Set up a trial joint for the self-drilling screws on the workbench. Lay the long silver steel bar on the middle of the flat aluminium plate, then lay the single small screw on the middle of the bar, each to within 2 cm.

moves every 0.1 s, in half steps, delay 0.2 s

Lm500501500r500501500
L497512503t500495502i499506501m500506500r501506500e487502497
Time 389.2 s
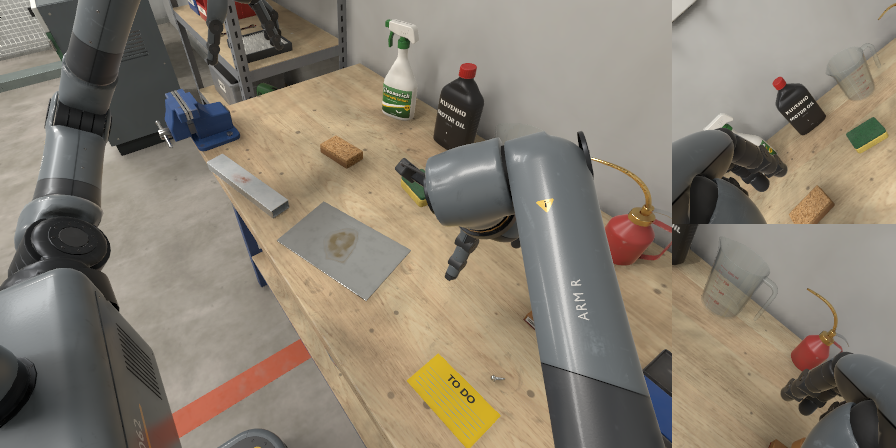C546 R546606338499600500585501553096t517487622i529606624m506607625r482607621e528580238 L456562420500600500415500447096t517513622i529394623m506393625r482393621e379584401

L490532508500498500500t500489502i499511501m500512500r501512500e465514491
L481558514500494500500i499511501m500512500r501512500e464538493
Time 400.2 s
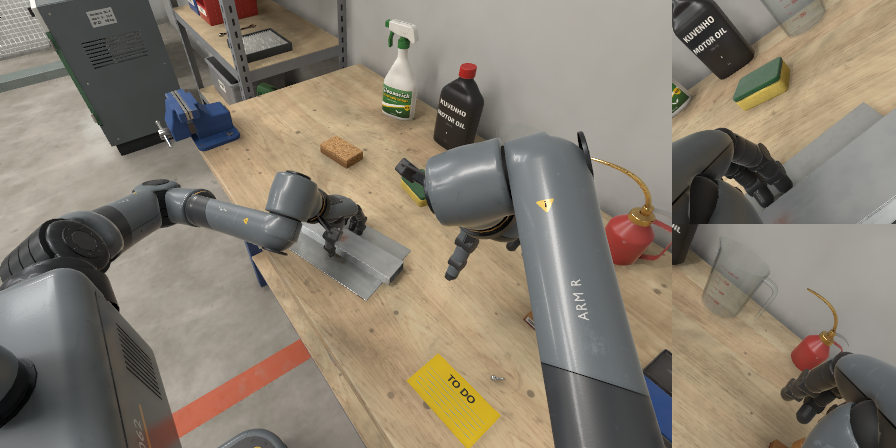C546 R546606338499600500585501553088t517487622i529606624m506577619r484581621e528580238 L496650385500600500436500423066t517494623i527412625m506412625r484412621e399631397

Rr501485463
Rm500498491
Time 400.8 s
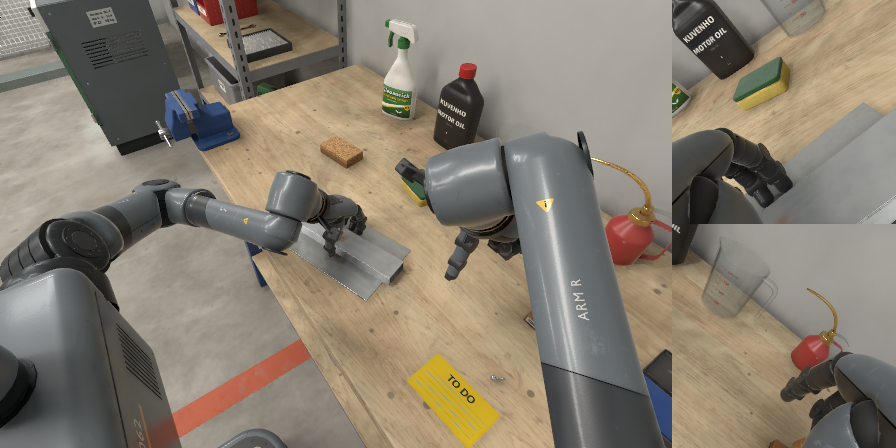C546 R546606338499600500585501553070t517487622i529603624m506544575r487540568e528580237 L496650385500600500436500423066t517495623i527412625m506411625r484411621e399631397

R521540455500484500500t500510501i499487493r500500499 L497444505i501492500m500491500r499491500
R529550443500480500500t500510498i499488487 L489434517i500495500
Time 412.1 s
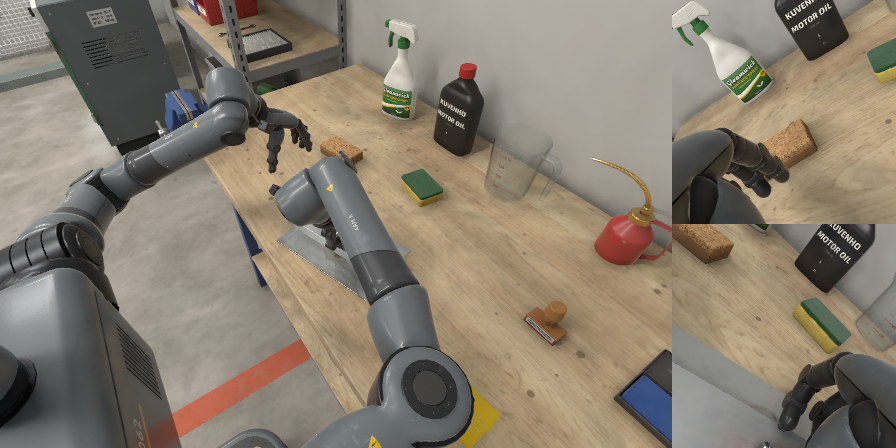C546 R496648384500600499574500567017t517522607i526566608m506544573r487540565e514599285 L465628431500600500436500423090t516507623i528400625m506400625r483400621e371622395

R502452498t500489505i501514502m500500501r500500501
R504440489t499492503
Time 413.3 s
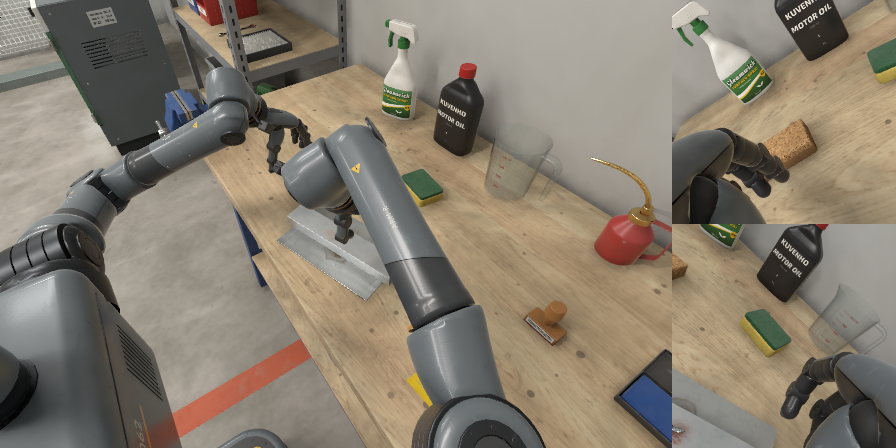C546 R504624369500600500574500567031t517514609i527579610m506544575r487540567e523589271 L465628431500600500436500423090t516507623i528400625m506400625r483400621e371623396

hold
hold
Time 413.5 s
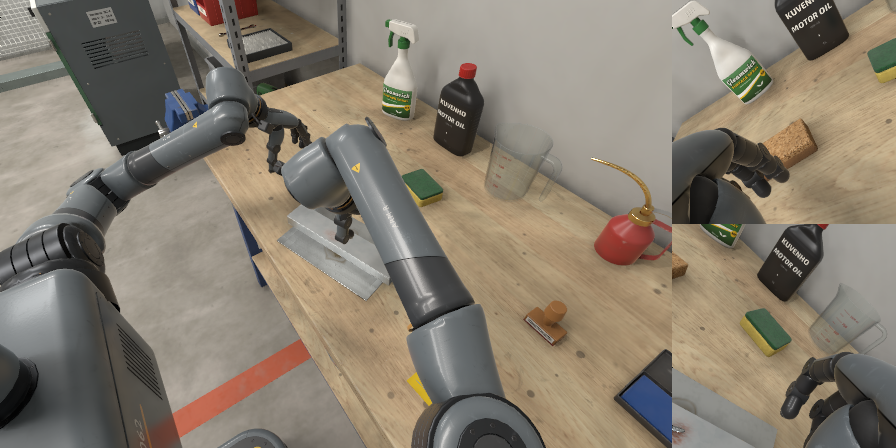C546 R504624369500600499574500567031t517514609i527579610m506544575r487540567e523589271 L465628431500600500436500423090t516507623i528400625m506400625r483400621e371623396

hold
hold
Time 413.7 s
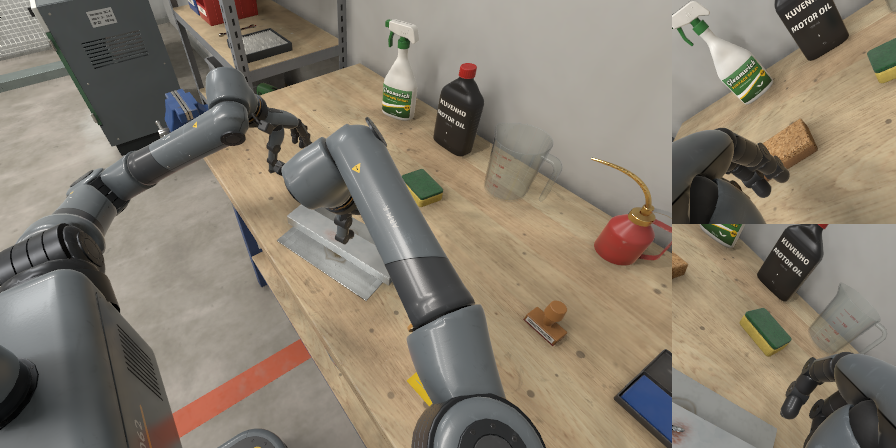C546 R504624368500600499574500567031t517514609i527579610m506544575r487540567e523589271 L465628431500600500436500423090t516507623i528400625m506400625r483400621e371623396

hold
hold
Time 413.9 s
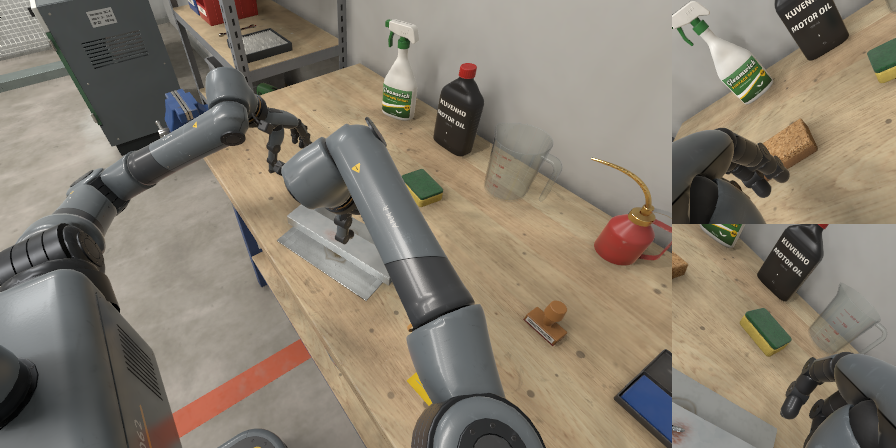C546 R504624369500600499574500567031t517514609i527579610m506544575r487540567e523589271 L465628431500600500436500423090t516507623i528400625m506400625r483400621e371623396

hold
hold
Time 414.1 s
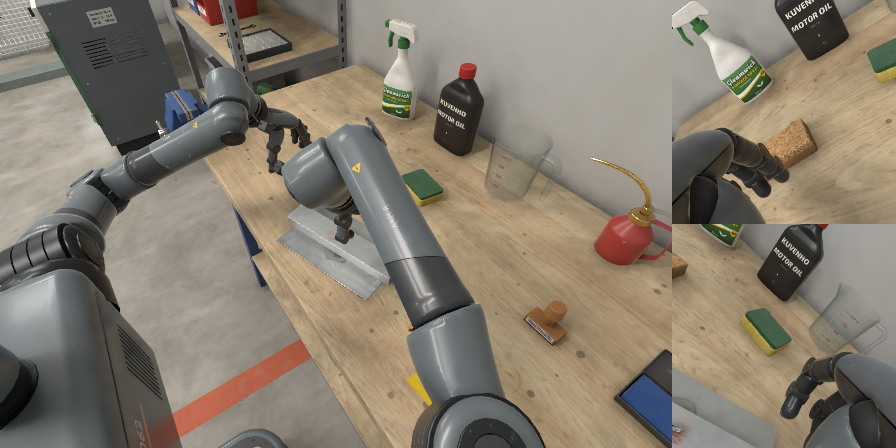C546 R504624368500600499574500567031t517514609i527579610m506544575r487540567e523589271 L465628431500600500436500423090t516507623i528400625m506400625r483400621e371623396

done
